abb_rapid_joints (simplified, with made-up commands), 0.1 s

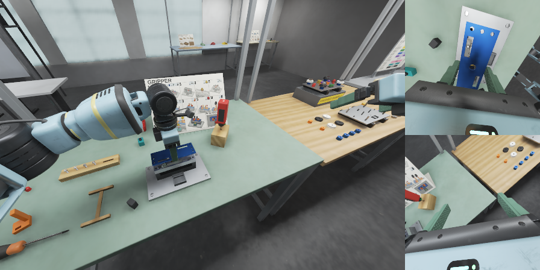R joints 134 79 -81 119 -107 81 -133, 517 -423 315, 71 -10 -70, -15 -99 0, 110. L joints 112 26 -81 90 87 -97 -4, 535 110 118, 0 0 -100, -93 -38 0, 58. Torso joints 421. Base. Head 0 40. Camera 191 0 488, 76 0 -64, 0 -100 0
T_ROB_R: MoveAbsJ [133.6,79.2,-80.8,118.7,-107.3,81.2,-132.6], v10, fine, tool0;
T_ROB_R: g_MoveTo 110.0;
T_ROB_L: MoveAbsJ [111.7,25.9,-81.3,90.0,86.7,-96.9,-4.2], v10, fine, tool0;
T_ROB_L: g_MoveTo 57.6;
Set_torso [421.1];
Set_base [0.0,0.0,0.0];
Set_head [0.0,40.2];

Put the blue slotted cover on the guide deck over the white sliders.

T_ROB_L: MoveAbsJ [111.6,26.1,-81.4,90.1,86.6,-96.9,-4.3], v10, fine, tool0;
T_ROB_L: g_MoveTo 47.6;
Set_base [0.1,0.1,0.0];
Set_head [0.1,40.2];
